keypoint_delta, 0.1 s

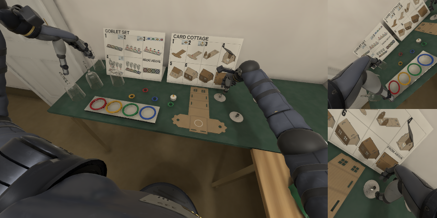R 354 481 537, 0 100 -1, 24 1 97, 38, tips 15 19 124, 24 73 125, 6 73 125, -10 40 66, -21 39 60. L -314 245 413, 0 100 0, -39 0 -92, 96, tips 15 12 123, 21 -106 124, 4 -106 125, -13 -107 122, -28 -104 102. Base. Head 23 51. Camera 559, 0 78 62, 100 0 0

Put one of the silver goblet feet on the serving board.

R499518500501500506498500495t500505500i500497500m500498500r500500500l500500499 L500500500
